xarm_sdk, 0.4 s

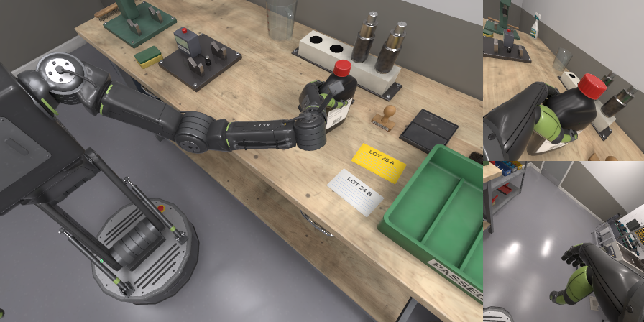R 387 -61 454, 0 0 -100, 97 -23 0, 70, tips 15 4 124, 21 90 125, 4 89 126, -13 90 122, -27 92 108. L 464 715 278, 20 87 -46, 97 -23 -2, 54, tips 15 -4 125, 20 -73 126, 3 -73 125, -13 -72 122, -28 -71 109. Camera 701 176 834, -42 33 -85, 72 69 -9
right.set_servo_cartesian([387.4, -60.6, 453.8, 180.0, 0.1, 76.5])
right.set_gripper_position(620)
right.move_thumb(14.9, 4.3, 124.2)
right.move_index(21.3, 89.5, 125.5)
right.move_middle(4.2, 89.2, 125.8)
right.move_ring(-12.7, 89.5, 121.5)
right.move_little(-27.4, 92.0, 108.2)
left.set_servo_cartesian([463.9, 715.0, 277.9, -177.4, -62.7, 74.4])
left.set_gripper_position(476)
left.move_thumb(14.9, -3.9, 124.5)
left.move_index(20.5, -72.8, 125.7)
left.move_middle(3.3, -72.5, 125.3)
left.move_ring(-12.7, -72.1, 122.2)
left.move_little(-28.3, -70.8, 108.9)

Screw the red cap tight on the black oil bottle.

right.set_servo_cartesian([387.5, -60.4, 453.7, 180.0, 0.0, 76.4])
right.set_gripper_position(624)
right.move_thumb(14.2, 3.6, 124.0)
right.move_index(21.2, 89.5, 125.4)
right.move_middle(4.2, 89.8, 125.7)
right.move_ring(-12.7, 90.0, 121.3)
right.move_little(-28.1, 91.6, 108.4)
left.set_servo_cartesian([463.7, 715.2, 277.9, -177.3, -62.7, 74.3])
left.set_gripper_position(850)
left.move_thumb(15.6, 15.5, 121.4)
left.move_index(20.5, -101.1, 125.1)
left.move_middle(3.9, -100.5, 125.3)
left.move_ring(-12.9, -100.4, 122.2)
left.move_little(-29.0, -97.1, 106.1)
